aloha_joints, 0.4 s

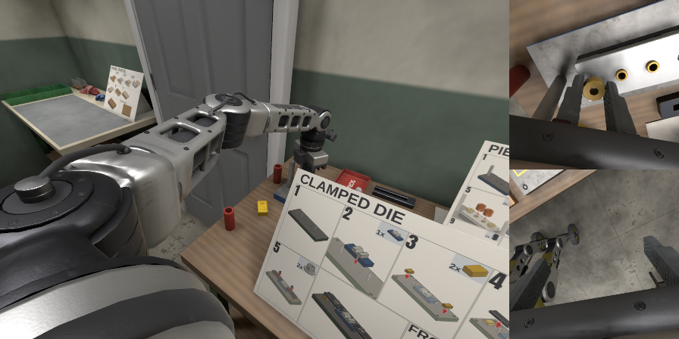R joints 101 -7 63 103 72 115 78, 305 -461 369, 0 0 -100, 0 -100 0, 110. L joints 84 41 -102 45 98 -76 -15, 568 407 84, 0 0 -100, -32 -95 0, 24. Torso joints 484. Base. Head 52 36. Camera 94 69 523, 50 64 -58, 79 -62 0
[1.469, 0.715, -1.772, 0.784, 1.704, -1.324, -0.262, 0.22, 1.755, -0.122, 1.095, 1.789, 1.258, 2.004, 1.360, 1.00, 0.484, 0.000, 0.000, 0.000, 0.904, 0.621]

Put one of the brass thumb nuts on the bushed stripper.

[1.450, 0.706, -1.769, 0.766, 1.702, -1.312, -0.269, 0.00, 1.755, -0.122, 1.095, 1.789, 1.258, 2.004, 1.361, 1.00, 0.484, 0.000, 0.000, 0.000, 0.903, 0.621]
